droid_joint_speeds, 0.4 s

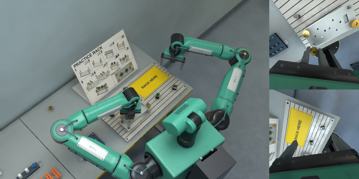R joints 117 61 -98 110 -72 100 -81, 513 -327 193, 0 1 -100, -76 -65 -1, 110. L joints 106 31 -87 127 -72 90 66, 389 69 139, 0 0 -100, -51 -86 0, 25. Torso joints 541. Base. Camera -269 593 1616, 44 -36 -82, -59 -81 4

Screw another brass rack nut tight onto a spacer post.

[0.00, 0.00, 0.00, 0.00, 0.00, 0.00, 0.00, 0.00, -0.04, 0.00, -0.03, 0.02, -0.06, -0.03, 0.01, 1.00, 0.000, 0.000, 0.000, 0.000]
